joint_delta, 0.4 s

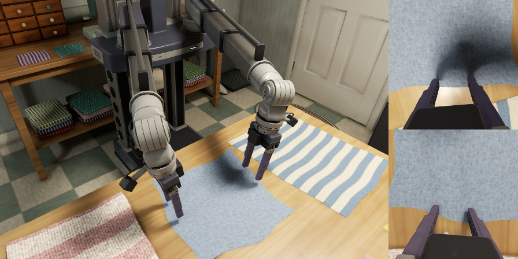R joints 25 187 207 9 -93 -107, 776 -465 833, 2 16 -99, 99 -13 0, 48. L joints -24 212 228 10 -87 -73, 809 -219 834, -3 -17 -99, -99 12 1, 48. Torso joints 580. Camera 1182 -717 1417, -63 49 -60, 61 79 1

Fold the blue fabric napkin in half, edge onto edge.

L500500500500500500500 T492
